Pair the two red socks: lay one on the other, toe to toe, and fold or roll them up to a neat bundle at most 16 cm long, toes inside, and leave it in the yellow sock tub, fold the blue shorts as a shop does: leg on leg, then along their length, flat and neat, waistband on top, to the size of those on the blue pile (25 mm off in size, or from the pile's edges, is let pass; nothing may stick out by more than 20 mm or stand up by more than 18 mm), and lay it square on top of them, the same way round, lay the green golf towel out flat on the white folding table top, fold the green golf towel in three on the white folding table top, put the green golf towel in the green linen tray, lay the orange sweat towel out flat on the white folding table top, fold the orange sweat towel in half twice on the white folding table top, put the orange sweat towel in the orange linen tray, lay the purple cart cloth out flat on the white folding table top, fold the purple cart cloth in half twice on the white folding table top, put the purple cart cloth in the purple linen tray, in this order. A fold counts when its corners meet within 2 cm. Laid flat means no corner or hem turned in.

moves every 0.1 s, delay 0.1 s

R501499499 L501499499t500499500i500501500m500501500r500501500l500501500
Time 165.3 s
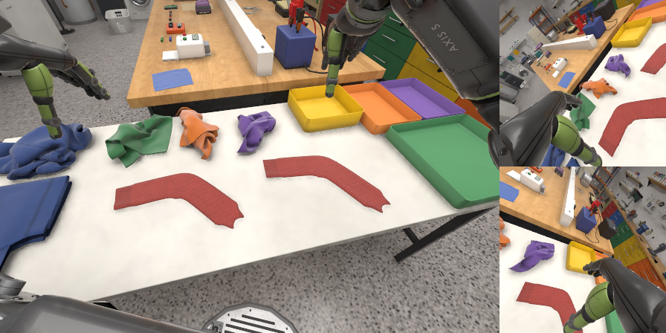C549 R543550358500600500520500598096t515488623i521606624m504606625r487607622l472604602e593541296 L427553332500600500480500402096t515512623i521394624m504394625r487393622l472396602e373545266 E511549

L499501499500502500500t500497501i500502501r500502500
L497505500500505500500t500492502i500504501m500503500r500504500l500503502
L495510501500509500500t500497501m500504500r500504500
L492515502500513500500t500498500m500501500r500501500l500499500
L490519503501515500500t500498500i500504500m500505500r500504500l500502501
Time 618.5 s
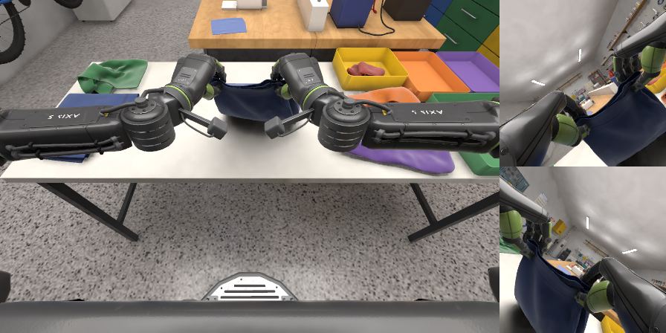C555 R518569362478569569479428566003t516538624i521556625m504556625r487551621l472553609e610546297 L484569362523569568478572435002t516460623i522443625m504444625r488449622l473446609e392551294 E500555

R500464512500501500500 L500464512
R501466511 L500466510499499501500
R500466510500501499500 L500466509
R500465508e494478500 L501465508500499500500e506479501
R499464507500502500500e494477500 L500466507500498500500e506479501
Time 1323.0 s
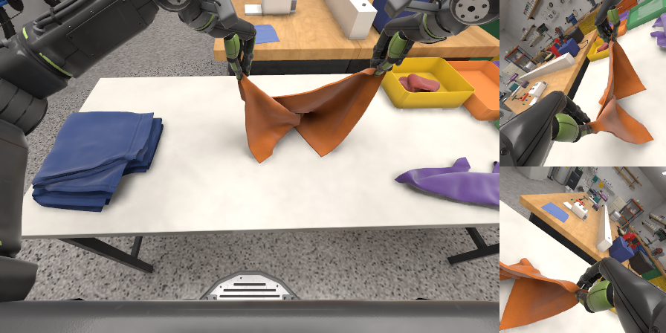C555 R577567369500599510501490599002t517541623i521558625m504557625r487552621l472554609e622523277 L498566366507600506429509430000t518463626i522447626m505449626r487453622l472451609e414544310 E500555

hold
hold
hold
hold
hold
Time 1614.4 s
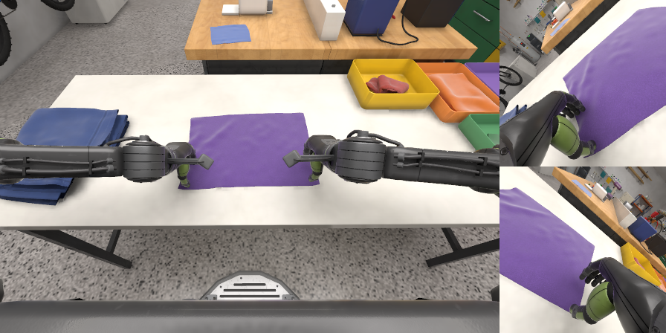C555 R542612331500600507500493600050t515514624i521579626m504580626r487580621l473582610e618562287 L460621333500600501500501400060t515490624i521415625m504415625r487415622l472412610e387554289 E500555

Lt501506500m500494501
L500500497t501507500
Lm501496501
Lt500503500
Lt500499500
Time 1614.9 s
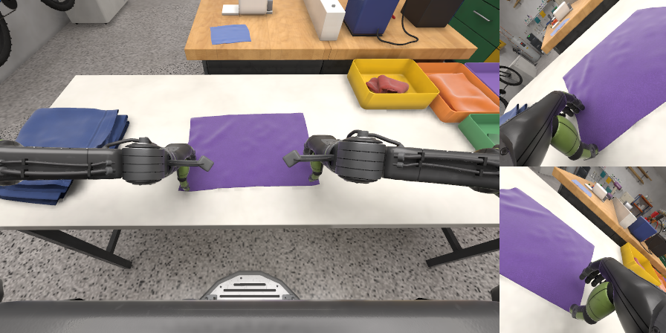C555 R542612331500600507500493600050t515514624i521579626m504580626r487580621l473582610e618562287 L460621332500600501500501400071t515497624i521412625m504410625r487411622l473411609e387554289 E500555

Lt500498500i500501500r500503500l500501500
L500501500t500493500i500503500m500501500r500505500l500503500
L499500501t500490500i500505500m500503500l500503500
L499500503t500493500r500504500l499501499
L499500504t500496500i500503500m500503500r500504500l499501498
L499500503t500498500i500503500m499503500r500505500l499501498
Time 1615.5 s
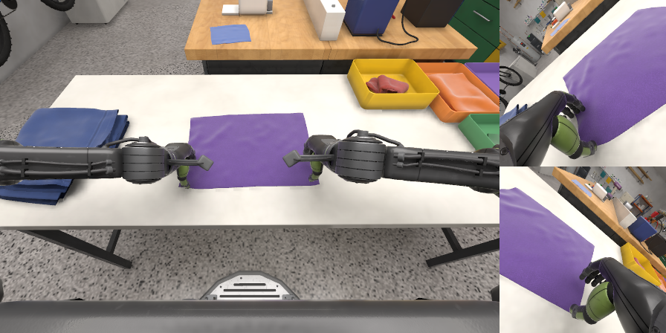C555 R542612331500600507500493600050t515514624i521579626m504580626r487580621l473582610e618562287 L460621332500600501500501400060t516490624i521416625m505413625r487416622l473418611e387554289 E500555

L499500503m499503500r500505500l499502498
L499500504l500501499
L499500504i500501500m500502500r500503500l500502500
L499499504i500501500l500502500
L499499504r500502500l500502500
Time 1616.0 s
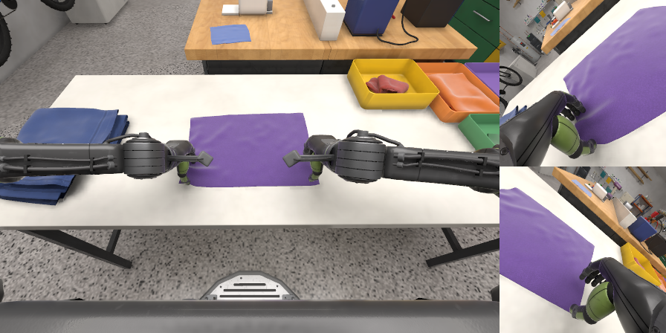C555 R542612331500600507500493600050t515514624i521579626m504580626r487580621l473582610e618562287 L459621335500600501500501400055t515488624i521419625m504418625r487422622l473420609e387554289 E500555

L500500503
Lm500501501r500502500l500501500
Lt500499500
Ll500501500
Li500501500
L500498499i500501500
L500495499t500502500i500497500m500497500r500495500l500497501
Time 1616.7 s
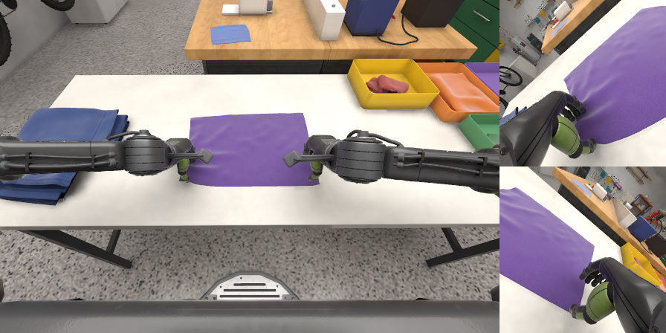C555 R542612331500600507500493600050t515514624i521579626m504580626r487580621l473582610e618562287 L459621336500600501500501400053t515488624i521421625m504419625r487425622l472423609e387554289 E500555

L500492499t500505500i500493500m500494500r500489500l500490500
L500487499t500510500i500488500m500490500r500486500l500486499
L501484499r500488499l501490499
L501483499
L502482500t500502500i500499500m500499500l500498499
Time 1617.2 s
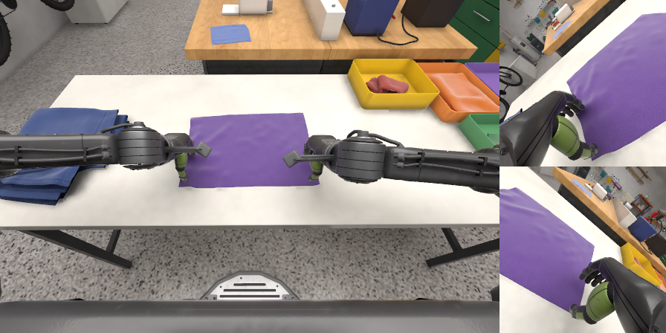C555 R542612331500600507500493600050t515514624i521579626m504580626r487580621l473582610e618562287 L459615336500600500500500400073t515497624i521409625m504409626r487409621l473409608e387551289 E500555

L503482499
L504482499t500499500i500501500m500501500r500501500l499499500
L504484499
L504487499t500497500l500501501
L503491499t500499500i500501500m500501500
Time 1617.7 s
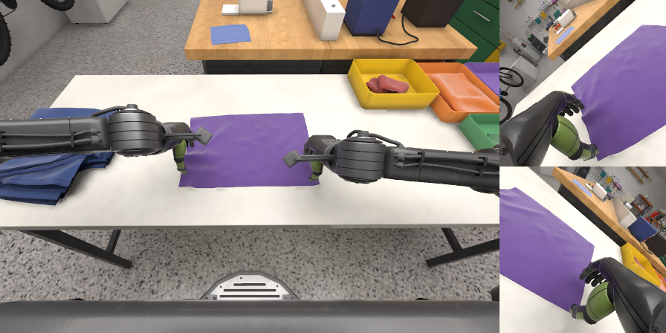C555 R542612331500600507500493600050t515514624i521579626m504580626r487580621l473582610e618562287 L461607336500600500500500400072t515497624i521410625m504410626r487409621l472407608e387548289 E500555

L501494499
L501496499r500501500
L500498500e501496501
hold
hold
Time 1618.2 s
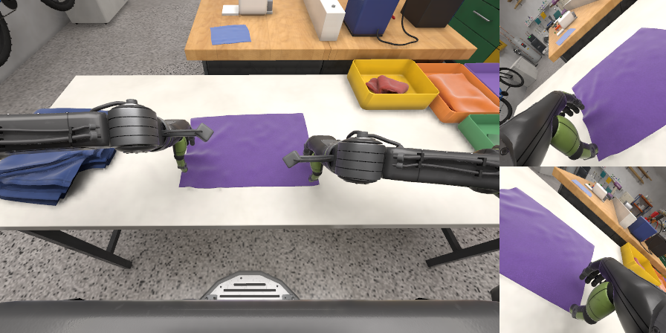C555 R542613331500600507500493600050t515514624i521579626m504580626r487580621l473582610e618563287 L462606336500600500500500400070t515496624i521411625m504410626r487410621l472408608e388547290 E500555

hold
L500499505t500499500i500502500m500502500r500501500l500501500
L500499513t500495500m500501499r500504500l500504501
L499499520t500496500i500504500m500504500
L499499526t500495500m500501500r500506500l500505500
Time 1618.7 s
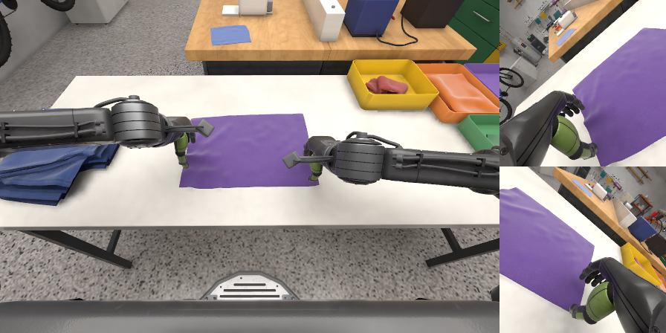C555 R542613331500600507500493600050t515514624i521579626m504580626r487580621l473582610e618562287 L462606340500600500500500400067t515493624i521412625m504412625r487412621l472411609e388547291 E500555

L499499529t500496500i500505500m500504500
L499499531t499495500i500505500m500505500r500505500l500505500
L499500531t499495500i500505500r500504500l500504500e510498509
L499500530t500496500i500505500m500505500r500505500l500506500e511496510
L498500530t500496500i500505500m500505500r500505500
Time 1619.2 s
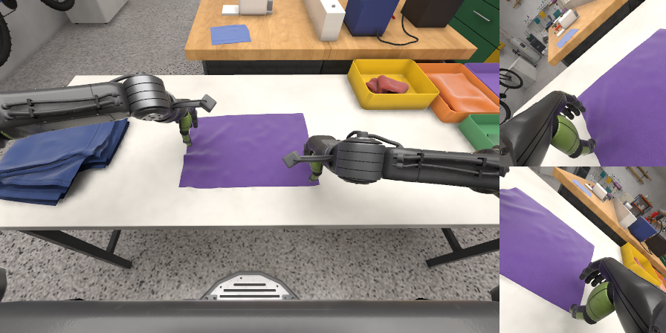C555 R542612331500600507500493600050t515514624i521579626m504580626r487580621l473582610e618562287 L461605357500600500500500400053t515487624i521419625m504418625r487419621l472418609e393546295 E500555

L498501531t500496500i500505500m500510500r500505500l500506500
L497506533t500496500i500505500m500505500r500505500l500505500
L496510534t500496500i500505500m500505500r500505500l500506500
L497515529t500496500i500505500m500505500r500505500
L498518522t500496500i500505500
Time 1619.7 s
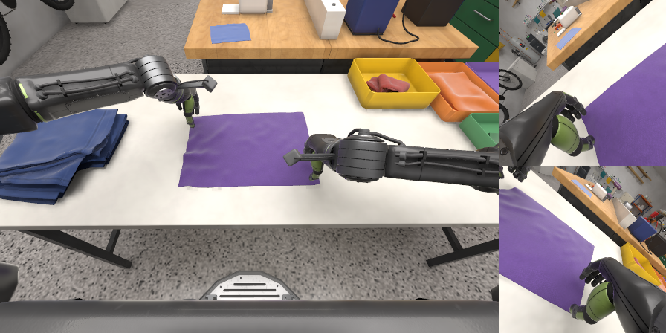C555 R542611331500600507500493600050t515514624i521579626m504580626r487580621l473582610e618562287 L460608375500600500500500400040t515481624i521427625m504426625r487427621l472427609e400547301 E500555

L499519512t500496500
L500518504t500499500i500501500m500501500e505506503
L500516500t500495499i500503499m500502499e504505502
L499511499t500498500i501500500m499500500
L500505499t500496500i500502500m500501500
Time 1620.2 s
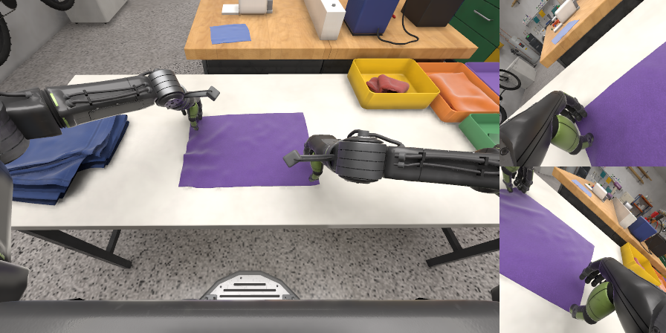C555 R542612331500600507500493600050t515514624i521579626m504580626r487580621l473582610e618562287 L459619380500600500500500400030t515476624i521432625m504431625r487430621l472428609e404553304 E500555

L500502499t500494499i500503500m500501500
Lt500501500i500499500m500499500
Lt500502500m500499500
hold
hold
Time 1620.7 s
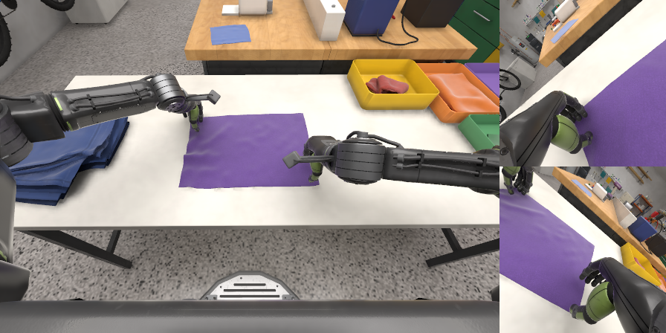C555 R542612331500600507500493600050t515514624i521579626m504580626r487580621l473582610e618562287 L459621380500600500500500400029t515475624i521431625m504431625r487430621l472428609e404554304 E500555

L499500499
hold
L500500499
L500500501
L501501503
L501500503
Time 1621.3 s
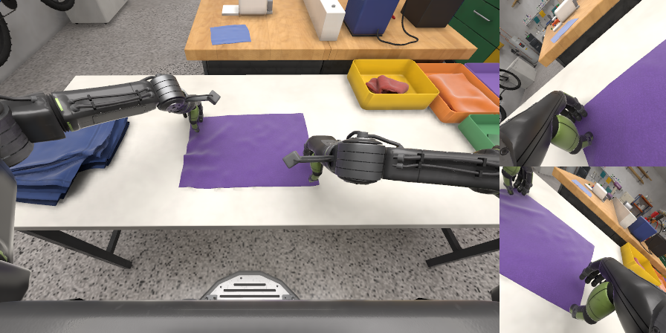C555 R542612331500600507500493600050t515514624i521579626m504580626r487580621l473582610e618562287 L459621380500600500500500400030t515475624i521431625m504431625r487430621l472428609e404554304 E500555

L501500503
L501500504
L501500504
L500500503
L500500504
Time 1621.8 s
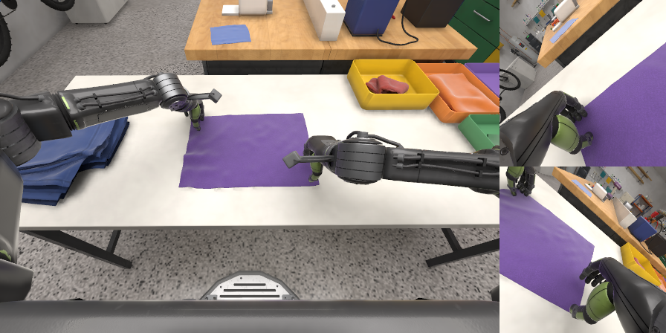C555 R542612331500600507500493600050t515514624i521579626m504580626r487580621l473582610e618562287 L460622383500600500500500400030t515475624i521431625m504431625r487430621l472428609e406555305 E500555

L501500504
L501500503
L501500503i500499501m500499501
L500500504
L500500502
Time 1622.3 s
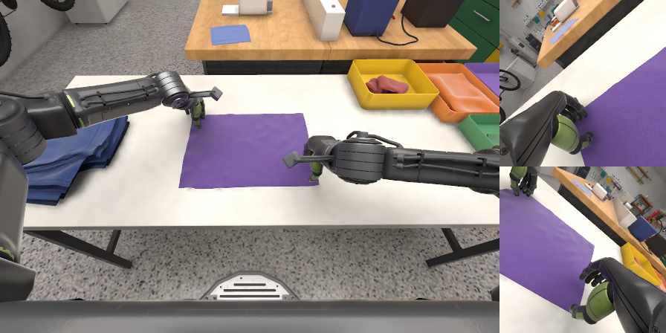C555 R542612331500600507500493600050t515514624i521579626m504580626r487580621l473582610e618562287 L460622386500600501500501400029t515476624i521432625m504431625r487430621l472428609e408555306 E500555

hold
hold
R500492502t500501500i500499500m500499500l500499500 L500497499t500501500i500497500m501498500l500499500
R500486506t500502500r500498500l500498500 L500493499500501501500t500502500i500495500m501496500r500499500l500498500
R500481510499500500500t500506500i500497500m500498500 L499487500m500497500
